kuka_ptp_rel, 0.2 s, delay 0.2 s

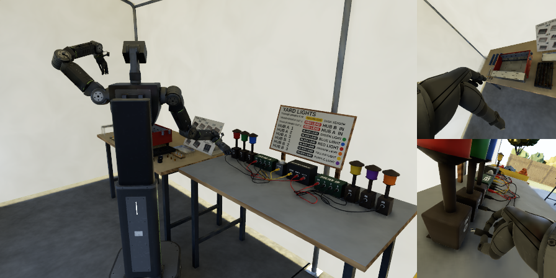R joints 27 11 43 51 -60 -74 129, 398 -595 859, 19 -40 -90, -85 -52 6, 2, tips 15 27 91, 17 47 92, 6 38 53, -8 36 47, -18 35 43. L joints -8 130 34 98 116 -70 30, 480 305 1461, 0 0 -100, -100 0 0, 81, tips 13 10 103, 18 -89 104, 3 -90 105, -11 -90 102, -24 -88 86. Torso joints 890. Base. Camera -1594 -352 1570, 96 -4 -28, -4 -100 0

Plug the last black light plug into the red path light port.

R: PTP_REL {A1 0.07, A2 0.00, A3 0.07, A4 -0.15, A5 -0.02, A6 0.10, A7 0.64}
R: GRIP(0.0)
L: PTP_REL {A1 0.06, A2 -0.03, A3 -0.01, A4 0.05, A5 -0.01, A6 -0.02, A7 0.02}
